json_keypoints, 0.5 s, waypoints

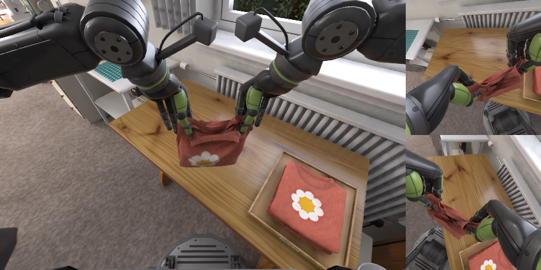R 360 -87 251, -36 23 -90, 93 14 -33, 3, tips 13 33 125, 22 51 126, 5 52 125, -13 48 122, -28 49 109. L 355 36 248, -33 -25 -91, -94 3 34, 4, tips 19 -33 125, 22 -53 127, 4 -51 126, -13 -47 122, -28 -49 109. Base. Head 0 49. Camera 101 1 514, 66 0 -75, 0 -100 0
{"right": {"points": [402.4, -115.5, 359.7, 348.7, -89.1, 255.1, 370.5, -85.9, 247.3], "thumb": [12.7, 33.0, 124.6], "index": [21.5, 50.8, 125.8], "middle": [4.8, 52.0, 125.4], "ring": [-13.2, 48.3, 122.1], "little": [-27.7, 48.9, 109.4]}, "left": {"points": [394.8, 65.5, 356.8, 343.7, 36.1, 251.6, 366.3, 35.5, 243.5], "thumb": [19.1, -33.0, 124.9], "index": [22.0, -53.4, 126.6], "middle": [3.5, -50.6, 125.6], "ring": [-12.9, -47.1, 121.8], "little": [-27.8, -49.1, 109.5]}, "base": [0.0, 0.0, 0.000], "head": [-0.002, 0.851]}

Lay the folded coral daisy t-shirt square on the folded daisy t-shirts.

{"right": {"points": [402.5, -117.2, 360.1, 350.3, -90.2, 255.0, 369.0, -87.5, 248.3], "thumb": [21.3, 78.0, 100.5], "index": [18.1, 25.2, 112.5], "middle": [4.9, 39.6, 118.9], "ring": [-12.9, 47.4, 121.7], "little": [-27.5, 49.5, 109.3]}, "left": {"points": [394.6, 64.1, 357.0, 345.3, 34.8, 251.2, 364.1, 34.3, 244.4], "thumb": [21.2, -77.9, 100.5], "index": [18.2, -25.3, 112.4], "middle": [5.0, -38.3, 118.7], "ring": [-12.6, -47.5, 121.1], "little": [-27.5, -49.6, 109.4]}, "base": [-19.8, -7.0, -0.230]}
